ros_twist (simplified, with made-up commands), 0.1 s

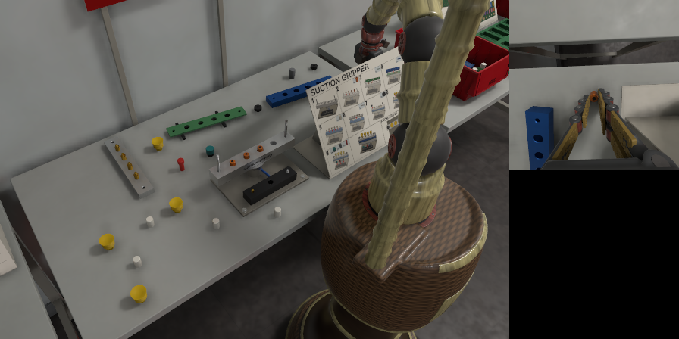R 491 -505 38, 0 0 -100, -99 13 0, 17. Base. Camera -210 732 1018, 50 -47 -72, -69 -72 -1

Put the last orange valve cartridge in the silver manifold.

twist: {linear: {x: 0.000, y: 0.000, z: 0.029}, angular: {x: 0.00, y: 0.00, z: 0.00}}
gripper: {position: 0.011}
cmd_vel: {linear: {x: 0.000, y: 0.000}, angular: {z: 0.00}}
